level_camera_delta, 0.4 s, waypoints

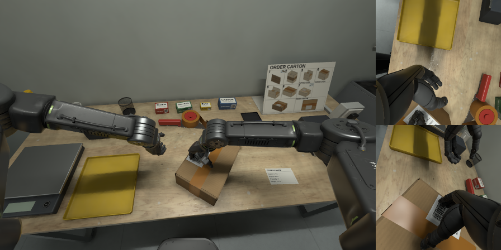R 52 548 286, 26 95 -18, -76 32 56, 81, tips 13 -11 103, 17 88 105, 3 84 106, -10 90 102, -24 88 86. L -110 491 354, 37 54 75, 40 -83 40, 25, tips 12 -20 104, 17 -58 105, 4 -59 105, -11 -59 102, -23 -61 92. Base. Head 0 49. Camera 1560, 0 75 66, 100 0 0

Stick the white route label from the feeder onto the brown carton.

R504503527499500499500t500501500i500502500m500515497r500500500l501501499 L500500501500500500501t500500500i500500500m500500500r500500500l501499500 B500500500 E500500
